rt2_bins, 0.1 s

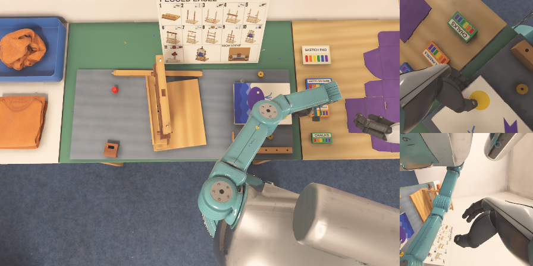R 391 -73 434, 44 62 -65, -46 77 43, 44, tips 15 17 124, 24 77 125, 6 76 125. L 478 38 39, -24 70 -67, -22 63 74, 32, tips 15 -23 125, 24 -70 125, 7 -70 125. Base. Camera 82 302 1154, 17 5 -98, 33 -94 0

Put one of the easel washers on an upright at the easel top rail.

0 128 128 128 128 128 128 138 128 128 128 128 128 128 128 128 128 127 130 134 128 128 128 168 128 128 128 128 128 128 128 128 128 128 128 128
